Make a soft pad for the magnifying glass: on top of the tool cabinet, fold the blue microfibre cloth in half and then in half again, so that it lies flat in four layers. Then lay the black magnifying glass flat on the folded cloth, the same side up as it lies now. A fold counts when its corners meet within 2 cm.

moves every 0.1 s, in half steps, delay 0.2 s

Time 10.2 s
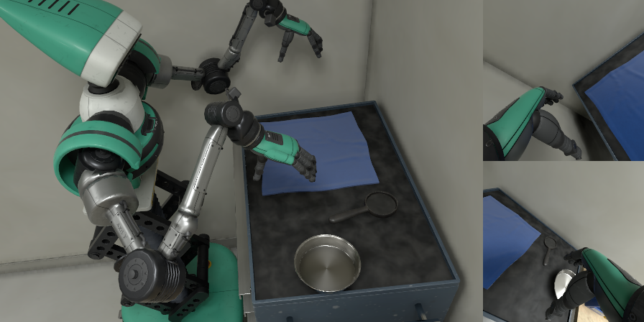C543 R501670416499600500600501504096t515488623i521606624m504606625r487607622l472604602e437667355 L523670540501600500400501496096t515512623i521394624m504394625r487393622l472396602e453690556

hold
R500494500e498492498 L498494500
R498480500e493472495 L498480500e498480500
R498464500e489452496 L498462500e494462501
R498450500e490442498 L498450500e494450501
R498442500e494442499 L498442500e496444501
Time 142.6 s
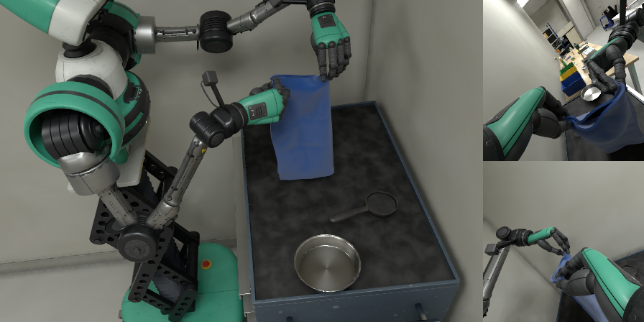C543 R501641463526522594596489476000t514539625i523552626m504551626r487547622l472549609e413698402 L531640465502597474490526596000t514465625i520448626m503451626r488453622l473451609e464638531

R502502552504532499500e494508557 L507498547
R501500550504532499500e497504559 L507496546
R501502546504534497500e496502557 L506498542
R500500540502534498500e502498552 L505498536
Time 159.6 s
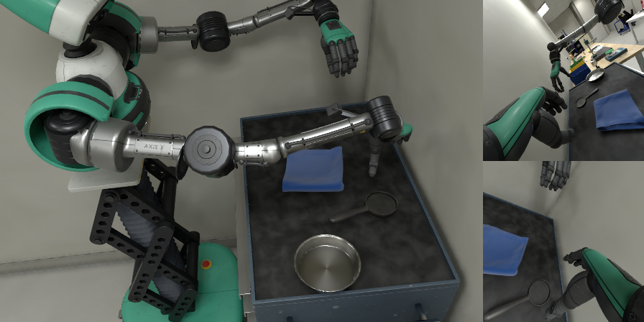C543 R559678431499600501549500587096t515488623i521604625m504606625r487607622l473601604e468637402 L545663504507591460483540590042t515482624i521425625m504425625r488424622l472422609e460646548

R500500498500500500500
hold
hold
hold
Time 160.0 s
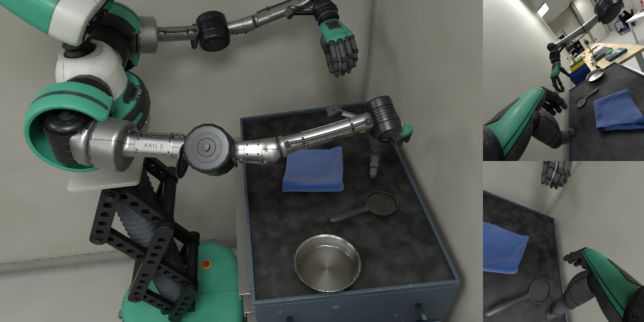C543 R559678431500600500549500587096t515488623i521604625m504606625r487607622l473601604e468636403 L544663503507592460483540590042t515482624i521425625m504425625r488424622l472422609e460646548

R500500500 L500500500
R500508500e501510504 L500508498e501510494
R500524500e503532504 L500524498e502532490
R500544500e503554504 L500542498e504552487
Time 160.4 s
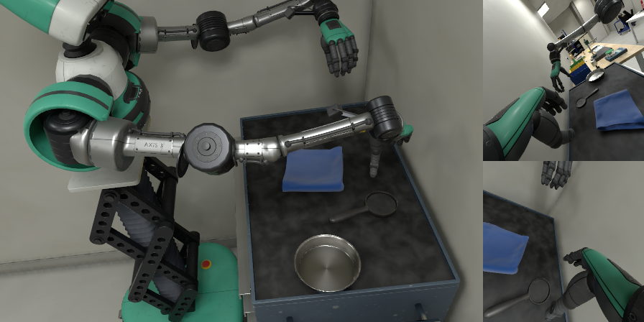C543 R559678431500600500549500587096t515488623i521604625m504606625r487607622l473601604e468636403 L545663504507591460483540590042t515482624i521425625m504425625r488424622l472422609e460646548

R500556500e503564504 L500554500e504560489
R502544500e502556502 L502544500e503550493
R500532500e504546499 L500534500e503544495
R498528500500500500500e504544497 L498528500e506542497
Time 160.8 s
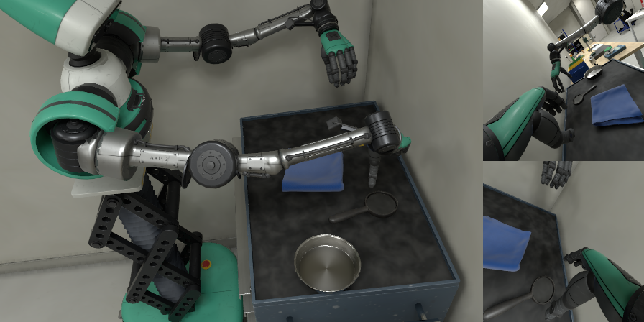C543 R559688431500600500549500587096t515488623i521604625m504606625r487607622l473601604e468645404 L545673503507591460483540590042t515482624i521425625m504425625r488424622l472422609e460655546

R498532500e504548497 L498532500e506544497
R500536500e504550497 L500536500e506546497
R500538500e504554497 L500538500e506550497
R500536500e504554497 L500534498e506550497
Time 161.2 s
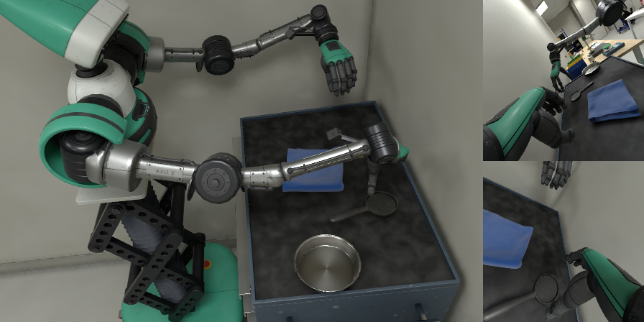C543 R559695431500600500549500587096t515488623i521604625m504606625r487607622l473601604e469656403 L545680504507592460483540590042t515482624i521425625m504425625r488424622l472422609e461665545

R500532500e504554497 L498532498e506550497
R498524500e506552499 L498524498e508548497
Re504540501 L498512500e508534497
Le506512497
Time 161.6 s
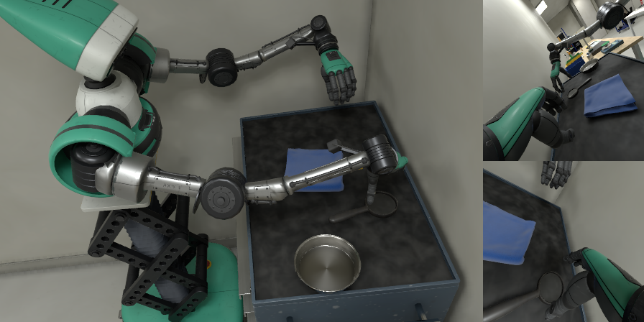C543 R560702431500600500549500587096t515488623i521604625m504606625r487607622l473601604e469667403 L545688503507592460483540590042t515482624i521425625m504425625r488424622l472422609e461675544

hold
hold
hold
R480500517498496502500t500501500i500499500m500497500r500499500l499497502 L501506490500502500500t500501500i500498500m500498500r500498500l500498500
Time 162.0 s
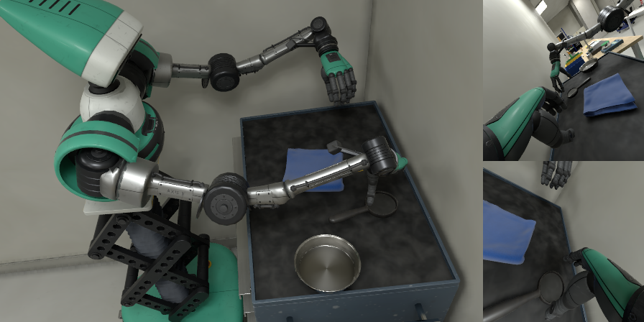C543 R560702431500600500549500587096t515488623i521604625m504606625r487607622l473601604e470672403 L545688503507591460483540590042t515482624i521425625m504425625r488424622l472422609e462680544

R459500538497494505500t500507501i500493500m500492500r500493500l500493504 L501510478498504500500t500507500i500492500m500493500r500493500l501495500
R438498558493490505500t500512501i500490500m500487500r500488500l500489505 L501514467498506500500t500511500i500489500m500489500r500489500l501492500e503498495
R423498570493488507500t500515501i500491500m500487501r500488500l500490503 L500516462498506500500e503498493
R416496577491486509500t499513500i500490499m500487500r500488500l500491502 L500516460498506498500
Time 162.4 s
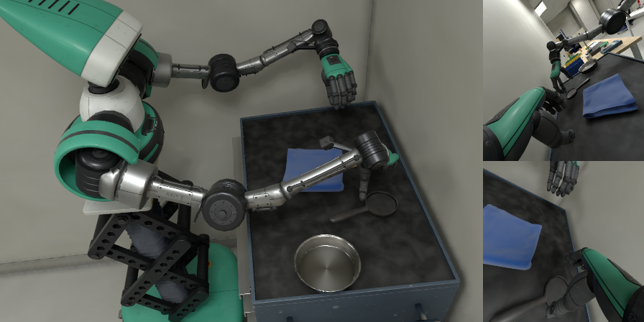C543 R554702436498600498547503588091t516493624i521597626m504600625r487602622l472596607e468676402 L545689500506591459485541590051t515486624i521420626m504420625r488419622l473418609e462680543

R415496579491486509500t499502500i500499500m500499500l500499500 L500516456498506498500
R415496579493486509500t500506500i500496500m500498500r500492500l500498500 L501518455498506500500l500499500
R415498579494486511500t500503500m500497500r500499500l500499500 L501518455498506500500
R417496579492486511500t500504500i500496500r500497500 L502516457498506500500l500499500
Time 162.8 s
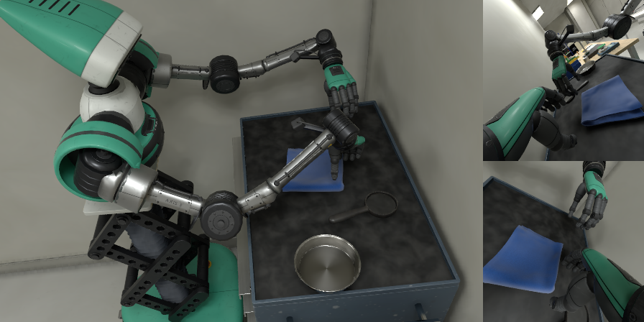C543 R536702452494599491537511592069t515505624i521589626m504589625r487588622l472587609e465686403 L545693491505591458489542590064t515493624i521414625m504414625r488413622l473414609e463679540

R419498581491486509500t500503500i500496500m500496500e500504516 L500518458498506498500l500498500
R427502578491488509500t500505500i500498500m500499500e505490507 L500522462498506498500
R440512574489490508500t500501500m500498500e513478504 L499530468
R462528570487494508500t500503500i500499500e518470512 L498540476500502500500
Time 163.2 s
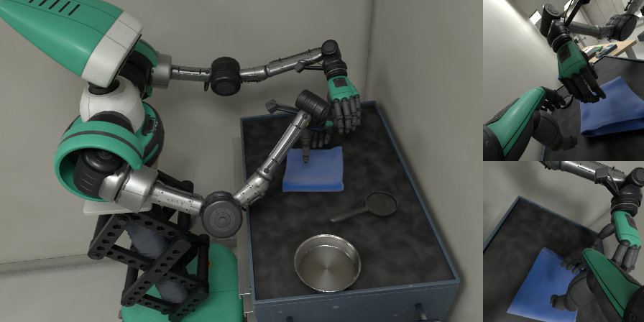C543 R518701468489598484527518595059t515510624i521584626m504584625r487584622l472586609e463690407 L545697482503590456493544590064t515493624i521414625m504414625r488413622l473411609e465678534

R483542563485498506500t500499500e519466521 L500550484
R495540551486500504500e516468524 L501546492
R500532538490500503500e511474521 L497536496
R499518520e506486511 L497520496
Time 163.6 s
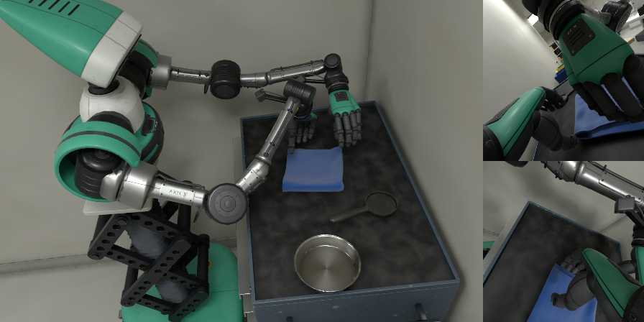C543 R511708482485595473522530593056t515512624i521583626m505583625r487584622l472586609e467684410 L545705477502590456495544590064t515493624i521414625m504414625r488413622l473411609e465678530

hold
hold
hold
R502512500 L500512502
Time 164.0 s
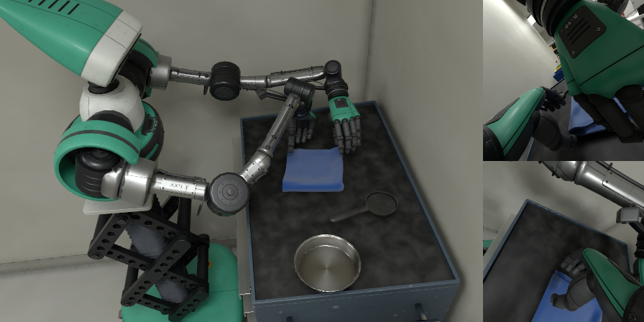C543 R511711485484594470522533592057t515511624i521583626m505583625r487584622l472586609e468681413 L545709477502590456495544590064t515493624i521414625m504414625r488413622l473411609e464679530

R500524502 L500524502
R500528500 L500528498
R500522498 L497522494
R499514494 L497512492
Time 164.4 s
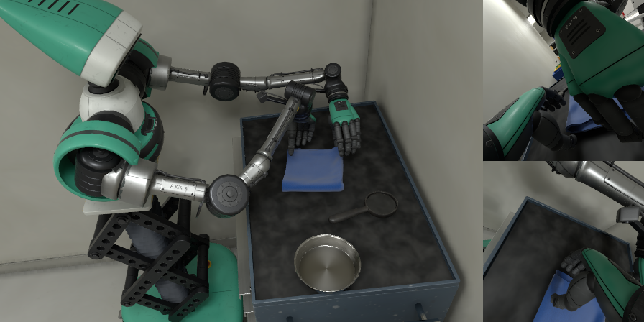C543 R511714485484594471522533592057t515511624i521583626m505583625r487584622l472586609e468682413 L545712477502590456495544590064t515493624i521414625m504414625r488413622l473411609e464679529

R497504492 L499504490
R497500490 L499502490
R498498486 L499500490
R498492486 L497494490
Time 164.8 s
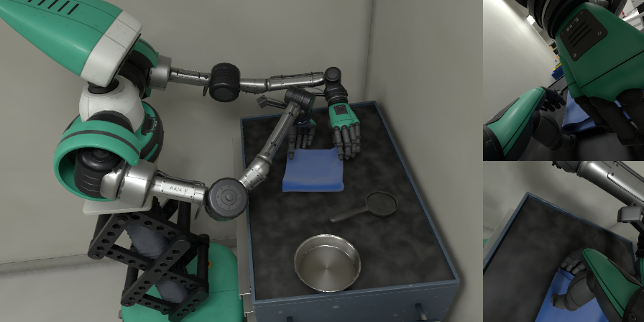C543 R511716484484594471522532592057t515511624i521583626m505583625r487584622l472586609e467684412 L545714476502590456495544590064t515493624i521414625m504414625r488413622l473411609e464680528

R498486486 L497488490
R496482488 L497482490
R496480488 L497478490
R498478488 L498478488
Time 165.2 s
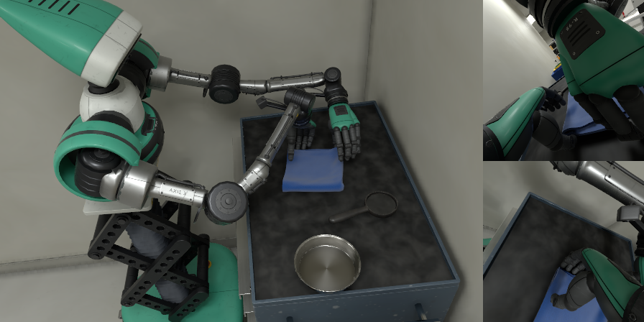C543 R510715481484594471522532592057t515511624i521583626m505583625r487584622l472586609e467684409 L544713474502590456495544590064t515493624i521414625m504414625r488413622l473411609e464681528

R498476488 L498478484
R497480490 L498482484
R497486492 L496488488
hold
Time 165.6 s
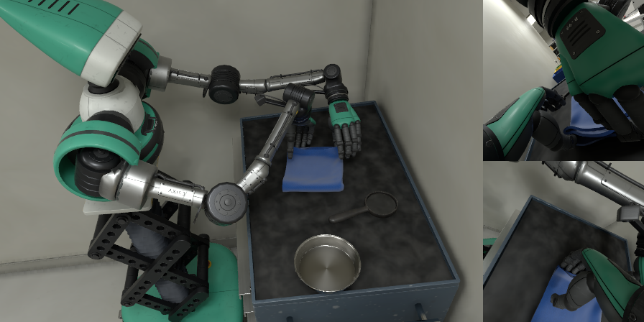C543 R510710479484594471522532592057t515511624i521583626m505583625r487584622l472586609e467683407 L544708471502590456495544590064t515493624i521414625m504414625r488413622l473411609e464681527

L500498498
hold
hold
R500500500502500500500t500502500i500498500m499497500r500497500l500497500 L500496500
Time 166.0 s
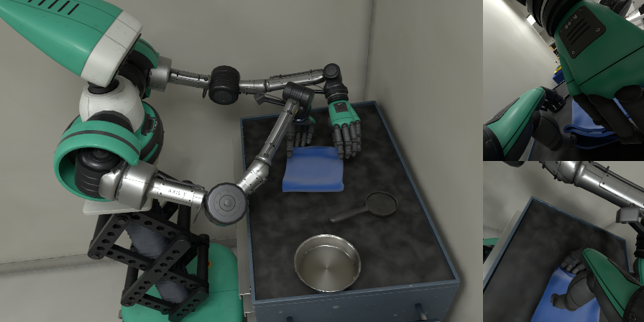C543 R509709478484594471522532592057t515511624i521583626m505583625r487584622l472586609e467682407 L544707470502590456495544590064t515493624i521414625m504414625r488413622l473411609e463681527

R500502502506500497500t500505500i500495500m499495500r500495500l500495500 L498494502
R501504504508500497500m500495500r500495500 L498494502
R501504504508500499500t500504500i500495500m500495500r500495500l500496500 L500494502
R501504504508500499500t500504500i500495500m500495500r500495500l500495500 L500492500
R501502504508500499500t500504500i500494500m500495500r500495500l500495500 L500494500
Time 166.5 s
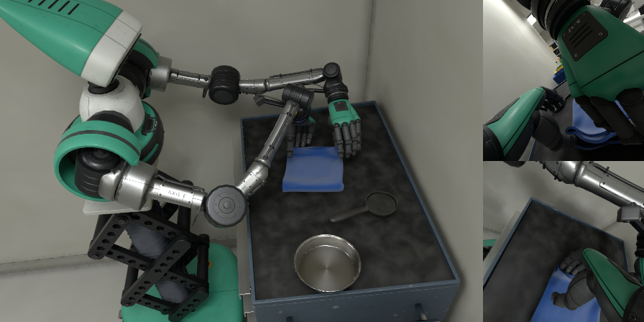C543 R510710479485595474522529593049t515515624i521579626m504578625r487579622l472581609e466683406 L543706470502590456495544590064t515493624i521414625m504414625r488413622l473411609e464681527

R501502504506500497500t500504500i500494500m500495500r500495500l500495500 L500496500
R501502504506500497500t500504500i500494500m500495500r500495500l500495500 L500494498
R501502506508500499500t500504500i500494500m500495500r500494500l500495500
R501502504508500499500t500505500i500494500m500495500r500495500l500495500 L498498498
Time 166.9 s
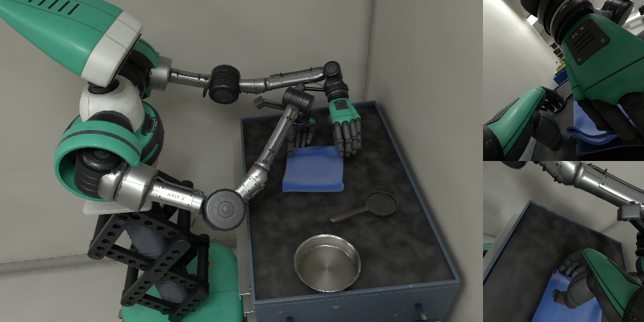C543 R510710480486597479522524594038t515519625i521572626m504572625r487573622l472575609e465685405 L544705470502590456495544590064t515493624i521414625m504414625r488413622l473411609e464680527

R501502504508500499500t500505500i500494500m500495500r500494500l500495500 L497500496
R501502504508500497500t500505500i500494500m500495500r500494500l500495500
R501502504508500497500t500505500i500493500m500495500r500494500l500495500 L499498496
R501502504506500499500t500505500i500493500m500495500r500494500l500495500 L499498496
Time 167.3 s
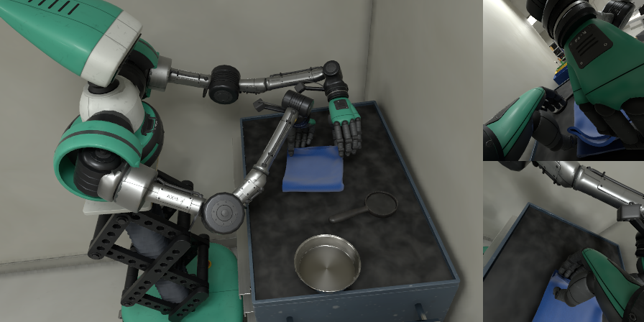C543 R510711481487598484523519596026t515525625i521564626m504566625r487566622l472568609e465686404 L543705469502590456495544590064t515493624i521414625m504414625r488413622l473411609e464681527

R501502506504500499500t500505500i500493500m500495500r500494500l500495500 L499498496
R501502508t500505500i500493500m500495500r500494500l500495500 L499498496
R501500508t500505500i500493499m500495500r500494500l500494500
R501500506t500506500i500492498m500495500r500494500l500494500 L498498498
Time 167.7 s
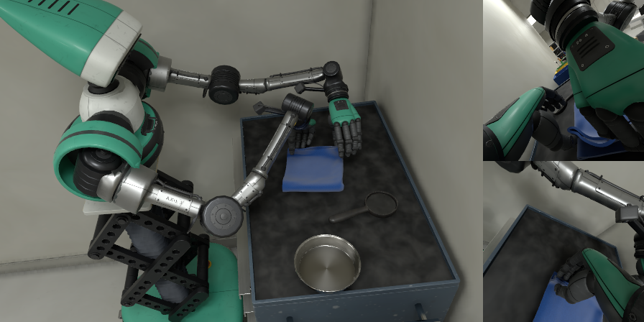C543 R511711482488599488523514596012t515531625i521556626m504559625r487559622l472562609e464688403 L543705469502590456495544590064t515493624i521414625m504414625r488413622l473411609e464681527

R501500506t499506500m500495500r500494500l501494500
R501500506t500507500m500494500r500494499l501494500
Rt500509499m500494500l500494500
Rt500507498i500497499m500498499
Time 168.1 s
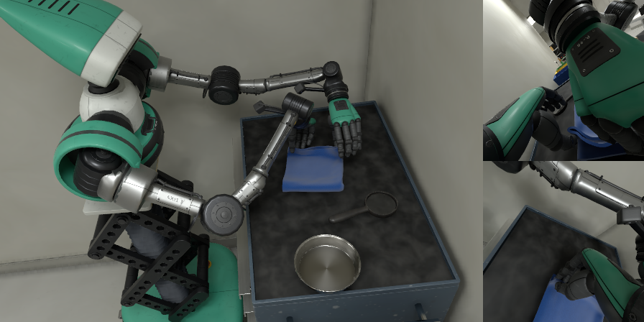C543 R511712484488599488523514596003t515534625i521550626m504554626r487551622l472555609e464688404 L543704468502590456495544590064t515493624i521414625m504414625r488413622l473411609e464681527

Rt501514496i499493498m501497498
Rt501519494i499490496m501495497
Rt502522493i498489496m501494497 Lt500497500i500503500m500503500r500502500l500501500
R500494498m500494497 L500500500502500500500t500494500i500505500m500505500r500505500l500503500
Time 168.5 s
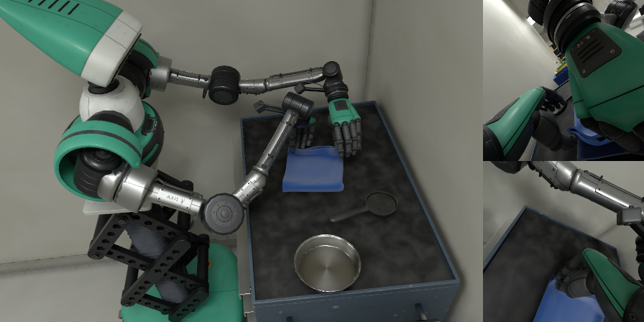C543 R511712484488599488523514596000t515536626i522550626m504551626r487547621l472549609e464688405 L543704468502590456495544590064t515493624i521414625m504414625r488413622l473411609e464681527

R499488496 L500502502504500499500i500505500m500505500l499504500
R497482490 L499504504506500501500t500495500i500505500m500505500r500505500l499504500
R496478486 L499504504506500501500t500496500i500505500m500505500r500505500l500504500
R496478484i500489496 L499504504506500501500t500496500i500505500m500505500r500505500l500504500
